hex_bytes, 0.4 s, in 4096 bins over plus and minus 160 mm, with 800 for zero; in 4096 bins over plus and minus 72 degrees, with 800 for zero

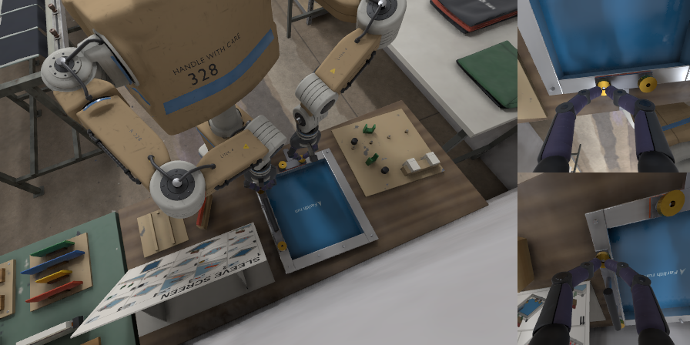R -45 762 290, -4 100 -2, 100 4 8, 4, tips 0 -12 146, 0 9 146. L 94 768 402, 0 100 -1, -97 0 -26, 4, tips 0 11 146, 0 -10 147. Base. Camera 836, -6 91 41, 100 7 0

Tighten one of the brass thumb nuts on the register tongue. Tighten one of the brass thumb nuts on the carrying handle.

7F680277E80F7F3818F0D80080080080080E80380E8057768027FB81CF1E800800800800800800800800800
